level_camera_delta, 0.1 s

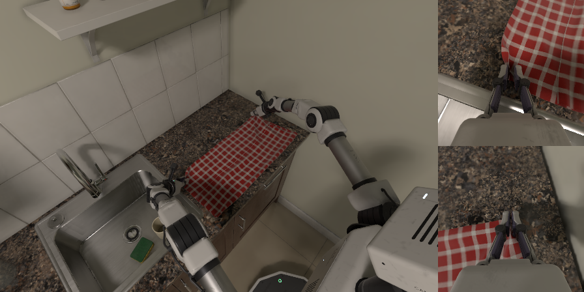R 176 883 993, -40 73 55, 81 0 59, 4. L -194 905 556, 33 67 67, 90 -1 -43, 13. Camera 1835, -3 76 64, 100 3 0

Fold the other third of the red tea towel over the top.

R500501500500500500502 L505503499500500500494
